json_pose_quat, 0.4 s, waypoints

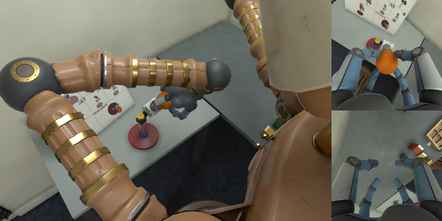R 120 -760 268, 0 0 -100, 31 95 0, 70, tips 0 -45 179, 45 0 179, 0 45 179, -45 0 179. L 455 -141 310, 57 -2 -82, 78 -30 55, 59, tips 0 40 178, 40 0 178, 0 -38 178, -38 0 178. Camera 103 276 973, 39 -45 -80, -75 -66 0
{"right": {"position": [0.120, -0.760, 0.268], "rotation": [0.001, 0.156, 0.988, 0.001], "gripper": 0.070, "thumb": [0.000, -0.045, 0.179], "index": [0.045, 0.000, 0.179], "middle": [0.000, 0.045, 0.179], "ring": [-0.045, 0.000, 0.179]}, "left": {"position": [0.455, -0.141, 0.310], "rotation": [0.186, 0.772, 0.560, 0.235], "gripper": 0.059, "thumb": [0.000, 0.040, 0.178], "index": [0.040, 0.000, 0.178], "middle": [0.000, -0.038, 0.178], "ring": [-0.038, 0.000, 0.178]}}

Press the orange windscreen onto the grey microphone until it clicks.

{"right": {"index": [0.044, 0.000, 0.179]}, "left": {"position": [0.465, -0.139, 0.293], "rotation": [0.189, 0.771, 0.560, 0.235], "gripper": 0.044, "thumb": [0.000, 0.025, 0.173], "index": [0.018, 0.000, 0.170], "middle": [0.001, -0.016, 0.168], "ring": [-0.019, 0.001, 0.170]}}
